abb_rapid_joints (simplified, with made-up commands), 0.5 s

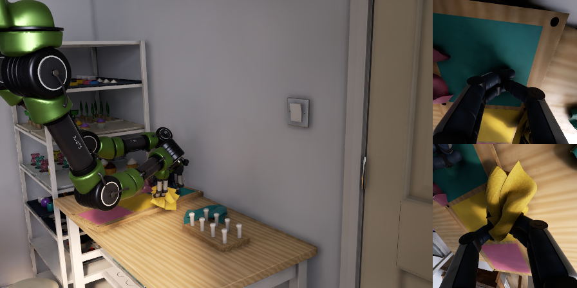R joints -21 19 85 51 -75 120, 554 93 850, 1 30 -95, -14 -94 -30, 0, tips 0 -9 147, 12 2 144, -12 1 145. L joints 3 36 55 -140 86 -84, 686 178 806, 1 0 -100, 17 -99 0, 0, tips 0 -8 137, 12 8 139, -12 7 139. Torso joints 600. Base. Camera -204 -1303 1383, 59 78 -21, 80 -60 -3
T_ROB_R: MoveAbsJ [-21.2,18.5,84.7,50.5,-74.9,119.6], v10, fine, tool0;
T_ROB_R: g_MoveTo 0.0;
T_ROB_R: Set_thumb [0.0,-9.5,146.7];
T_ROB_R: Set_index [11.5,2.1,143.9];
T_ROB_R: Set_middle [-11.5,1.2,144.5];
T_ROB_L: MoveAbsJ [2.6,36.0,54.7,-140.1,85.7,-84.3], v10, fine, tool0;
T_ROB_L: g_MoveTo 0.0;
T_ROB_L: Set_thumb [0.0,-8.3,136.8];
T_ROB_L: Set_index [11.5,7.9,139.0];
T_ROB_L: Set_middle [-11.5,7.0,138.8];
Set_torso [600.3];
Set_base [0.0,0.0,0.0];

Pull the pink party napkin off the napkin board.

T_ROB_R: MoveAbsJ [-22.9,19.1,83.8,50.1,-73.5,120.4], v30, fine, tool0;
T_ROB_R: Set_thumb [0.0,27.2,121.4];
T_ROB_R: Set_index [11.5,-18.7,132.6];
T_ROB_R: Set_middle [-11.5,-19.3,131.7];
T_ROB_L: MoveAbsJ [2.5,36.2,51.5,-140.2,83.7,-85.8], v30, fine, tool0;
T_ROB_L: Set_thumb [0.0,-22.7,126.4];
T_ROB_L: Set_index [11.5,19.1,133.4];
T_ROB_L: Set_middle [-11.5,18.9,133.3];
Set_torso [599.1];
Set_base [0.0,-0.1,0.0];
